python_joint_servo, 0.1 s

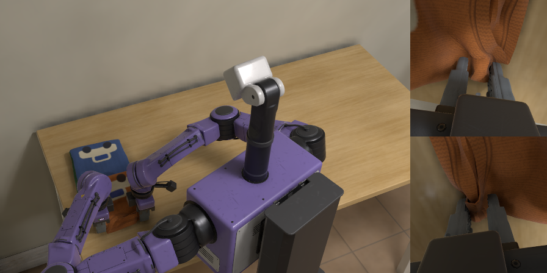R joints 75 -5 91 91 -71 -118 66, 359 138 15, 10 -3 -99, 93 -35 11, 23. L joints 65 76 105 129 -75 -96 -29, 410 265 16, 11 -4 -99, -93 36 -12, 27. Torso joints 670. Base. Camera -578 781 1466, 51 -49 -70, -67 -74 3
right.servo_j([1.308, -0.093, 1.595, 1.595, -1.237, -2.054, 1.155])
right.gripper.move(0.023)
left.servo_j([1.129, 1.327, 1.830, 2.250, -1.313, -1.679, -0.505])
left.gripper.move(0.027)
torso.move(0.670)
base.move(0.000, 0.000, 0.000)

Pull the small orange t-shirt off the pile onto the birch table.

right.servo_j([1.315, -0.096, 1.584, 1.589, -1.246, -2.057, 1.156])
right.gripper.move(0.020)
left.servo_j([1.121, 1.326, 1.828, 2.244, -1.343, -1.646, -0.522])
left.gripper.move(0.024)
